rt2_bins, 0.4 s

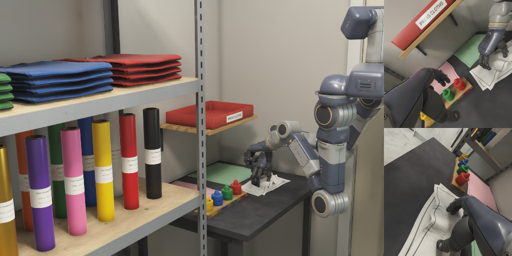R 522 -134 775, 1 1 -100, 14 99 1, 69, tips 13 4 124, 21 88 125, 4 88 125, -10 40 62, -22 39 56. L 433 73 914, 21 -3 -98, -96 16 -21, 68, tips 15 -5 124, 24 -88 125, 6 -88 125, -10 -40 67, -21 -39 60. Base. Camera -461 1659 1490, 59 -77 -22, -80 -61 -2

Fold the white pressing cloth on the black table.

0 128 128 134 128 128 128 104 128 128 128 128 127 128 128 128 128 128 128 128 128 128 128 128 128 128 128 128 128 75 128 128 128 128 128 128 128 128 128 128 128 128 128 128 128 128 128 128
